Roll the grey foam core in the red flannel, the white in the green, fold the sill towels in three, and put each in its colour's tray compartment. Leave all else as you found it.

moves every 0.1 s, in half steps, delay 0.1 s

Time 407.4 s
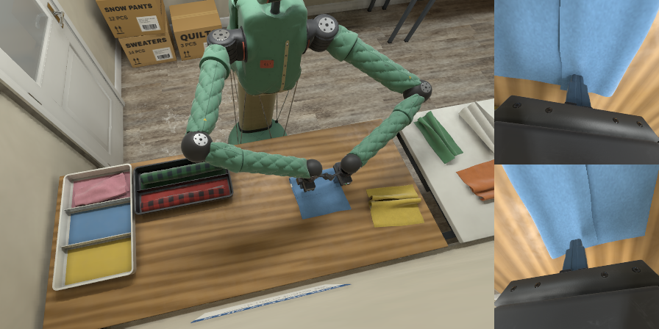C565 R567809362500600500521500402000e450706366 L615818373500600500478500598000e702741461

R487492486 L505456487
R488488475 L506446475
R498480453 L509448454
R509476434 L511460433
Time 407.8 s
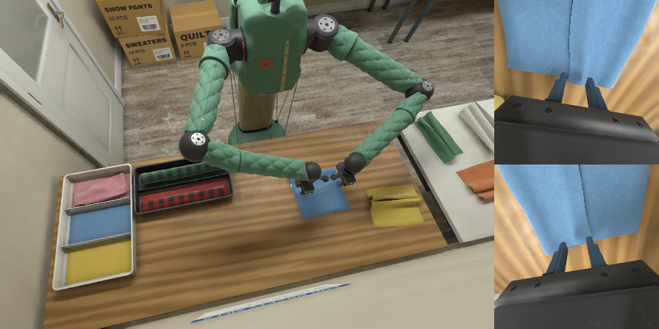C565 R565807356500600500521500402036e448705367 L616808367500600499478501598036e701738459

R516476420 L515472418
R516484420e533508496 L513484419
R514490425 L514490425
R512492435 L513492434
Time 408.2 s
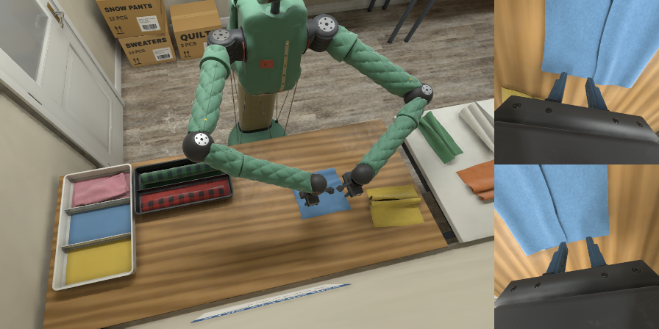C565 R569805341500600500521500402036e451705366 L619805352500600500478500598036e697737452

R508496452 L511494448
R506496466 L508496465e479500470
R501498484 L503496483
hold
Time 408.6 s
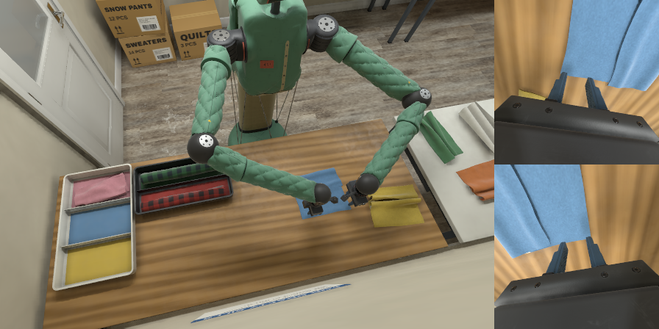C565 R571804332500600500521500402036e455707366 L622805342500600500478500598036e693737446

L496496502
hold
hold
hold
R498504501 L498502501
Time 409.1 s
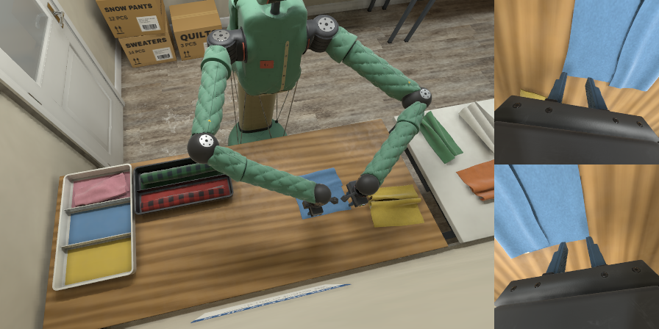C565 R571804331500600500521500402036e455707366 L622804342500600499478501598036e693736446

R498512501 L501510502
R498522501 L501520502
R498530501 L500528500
R498536501500502500500 L499536498500502500500
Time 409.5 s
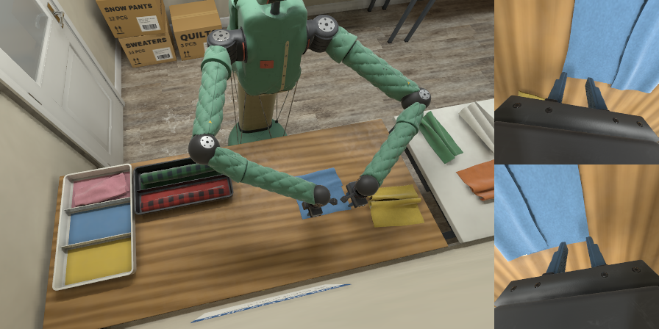C565 R571808331500600500521500402036e456709366 L622808342500600499478501598036e693737446

R498538501e523530498 L500538500
R499536503 L501536502
R499534503 L501532502
R497524504 L498522501
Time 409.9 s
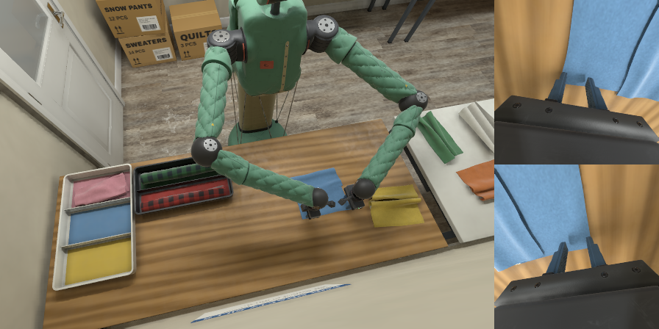C565 R571816331500600500520500402036e457712366 L623816342500600500479500598036e692741446

R496516502 L496514502
R498504501
hold
hold
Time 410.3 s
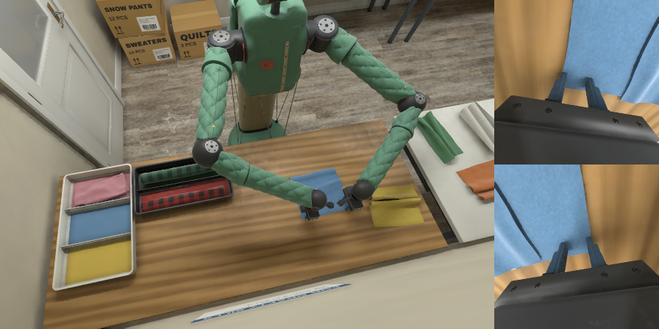C565 R571820331500600500520500402036e458715365 L622819342500600499479501598036e691743446

L499498503
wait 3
R498500501 L498500501
R498504501 L498502501
R497506504
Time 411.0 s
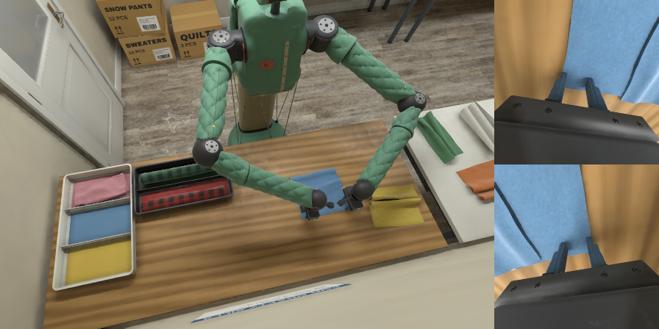C565 R571820331500600500520500402036e458715365 L623819342500600499479501598036e691743446

L498502501
R498504501500502500500
hold
hold
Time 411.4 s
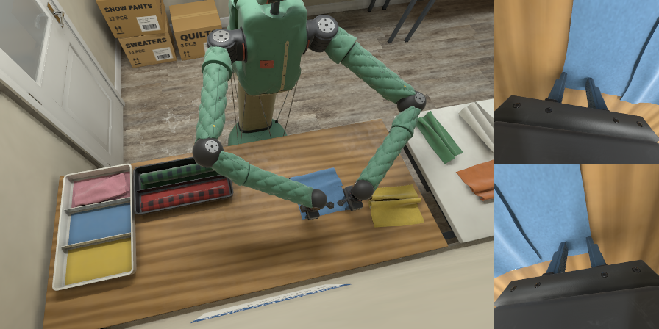C565 R571820331500600500520500402036e458715365 L623819342500600499479501598036e691743446

R496504502500500500495 L499502503500502500495
hold
R498504501499500498495 L498504501500500500495
L498504501500498500495
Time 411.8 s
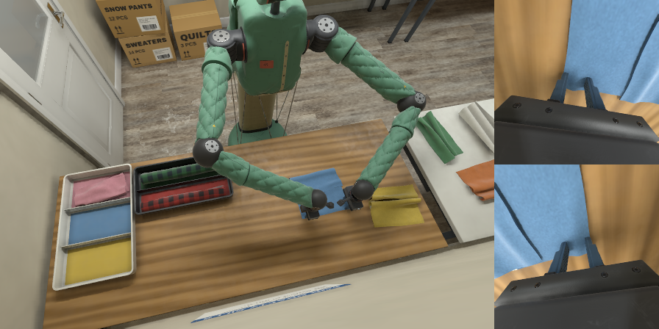C565 R571820331500600500520500402027e459715365 L623819342500600500480500598029e691743446

R496504502500500500495 L498502501500500500495
hold
R497502504500500500495 L499502503499500498495
hold
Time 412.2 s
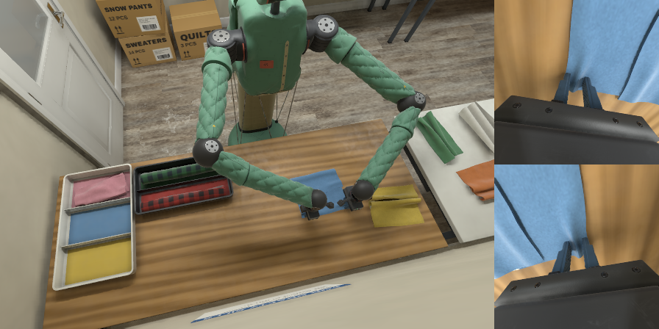C565 R571820331500600500520500402017e458715365 L623819341500600500480500598019e691743446

R496504502500500500495 L497504504500500500495
hold
R498502501500500500496 L499502503500500500495
hold
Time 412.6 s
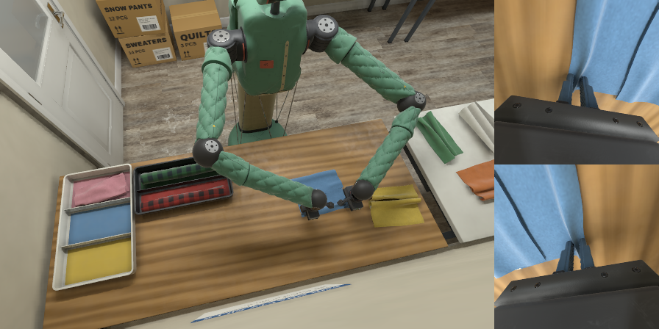C565 R571820331500600500520500402008e458715365 L623819342500600499480501598010e691743446

R496504502500500500497 L498502501500500500497
hold
L497504504500500500497
hold
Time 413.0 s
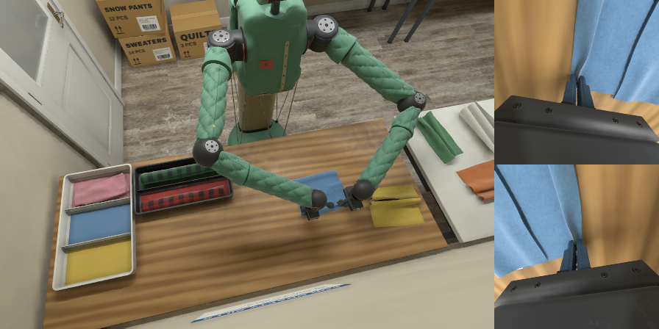C565 R571820331500600500520500402004e458715365 L623819341500600499480501598004e691743446

R496502502500500500497 L499502503
hold
hold
R496498506497500499505 L496496506499498498505
R495490509496500500500 L495490509496498497500
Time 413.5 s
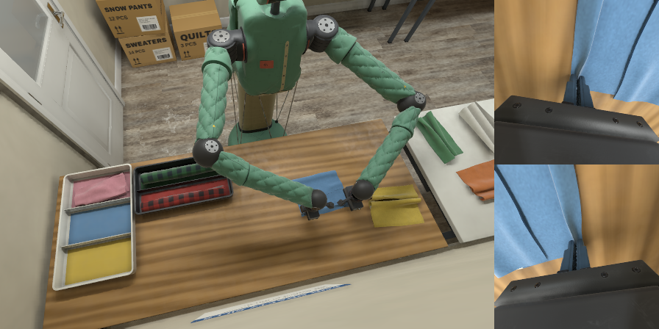C565 R571820331500600500520500402003e458715365 L623819342500600499480501598004e691743446

R495478513493500499500 L495478513495500498500
R496466515490498498500 L496466515490500498500
R495458518489498496500 L496456520488498499500
R493456519489498496500 L493454523488498497500
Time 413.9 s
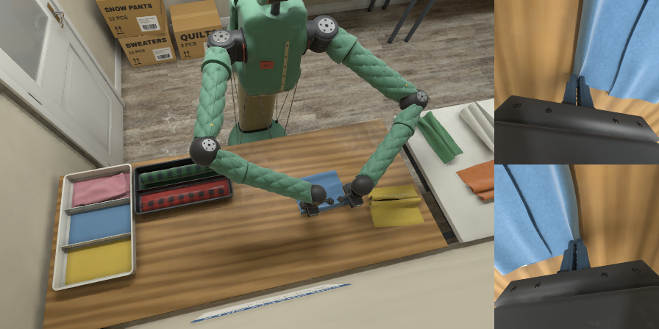C565 R570816333501600494521494402004e456712366 L622815344501600494479506598004e694742448

R494456520488500497500 L493454523488498497500
R494458525486500498500 L491456524488500497500
R493464532486498498500 L492462530488500497500
R492468535485498496500 L488470536485500496500e515490522
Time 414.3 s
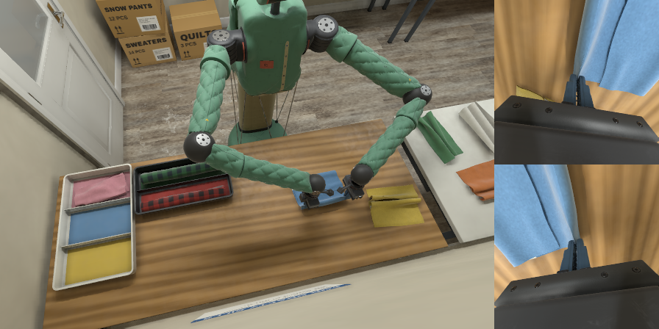C565 R569808338503599486521485403004e452706366 L621806349503599486478515597004e698739453

R489476538483500497500 L486480542483500497500e515494524
R488484541482500495500e495484503 L486486542483500497500
R487494543480500496500 L489494543480500496500
R488496541480500496500 L490496540480500496500
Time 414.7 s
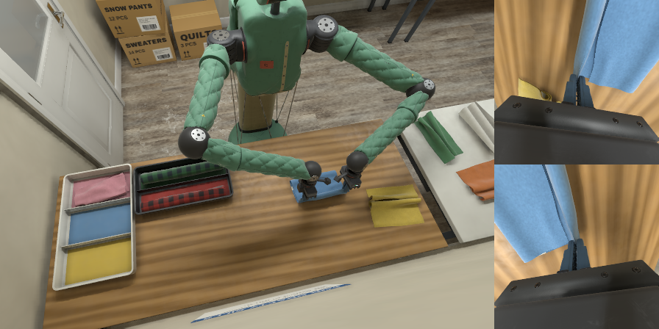C565 R568804346507596474521473406004e448700367 L619803357506596474479527594004e702737460

R488504541480500496500 L491506542480500496500
R489508538480500496500 L490510540480500496500
R491516537479500497500 L490516540478500495500
R493520536478500495500 L491518537478500495500
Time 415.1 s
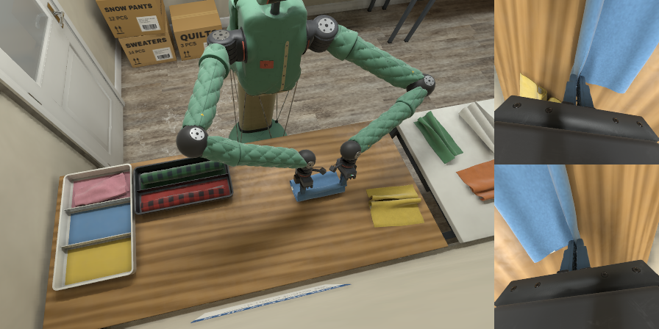C565 R566806354509590458520457412004e447700367 L617805366509590458480543588004e707740470

R493524536478500495500 L491522533478500495500
R492526535478500495500 L492526530480500494500
R492528530480500496500 L493526528480500496500
R494526525483500497500e520530495 L493526523482500495500
